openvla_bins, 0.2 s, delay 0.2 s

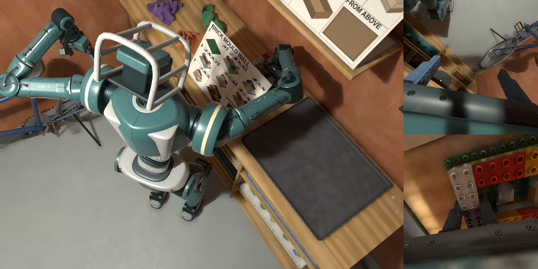R 350 -268 1524, -1 42 91, -52 -78 36, 31. L -496 -324 1302, 0 42 91, -92 -35 16, 110. Base. Camera 1320, 0 -42 -91

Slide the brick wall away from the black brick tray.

128 128 128 128 128 128 52 128 128 128 128 128 128 255 130 132 128
